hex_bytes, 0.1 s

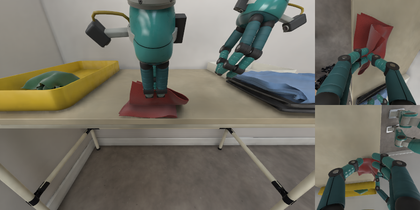R 157 51 272, -34 94 -1, -8 -4 -100, 20, tips 0 -19 145, 12 18 147, -12 18 147. L -7 87 235, 0 88 47, -7 -47 88, 0, tips 0 7 146, 12 -5 148, -12 -5 147. Base. Head 0 29. Camera 157, 0 48 88, 100 0 0

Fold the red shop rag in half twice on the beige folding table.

800800800800800800D7B80080080080080080080080080080188D7C087180D7FBFFF800800800800800800800800800800800800800800
